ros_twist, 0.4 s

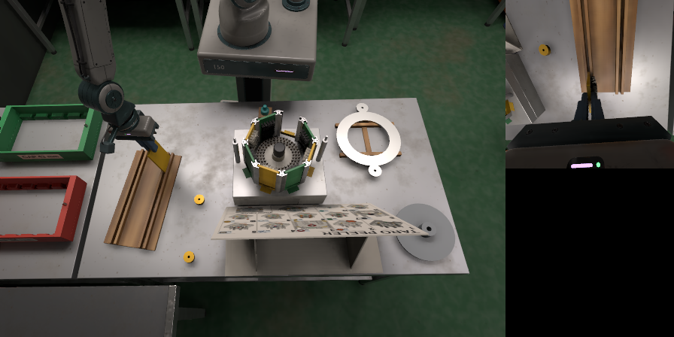R 445 -222 120, 1 16 -99, -4 -99 -16, 5. Base. Camera 826 125 848, -42 -7 -90, -11 99 -3

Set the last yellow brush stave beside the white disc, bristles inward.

twist: {linear: {x: -0.020, y: 0.081, z: 0.204}, angular: {x: -0.05, y: -0.05, z: 0.29}}
gripper: {position: 0.000}
cmd_vel: {linear: {x: 0.000, y: 0.000}, angular: {z: 0.000}}
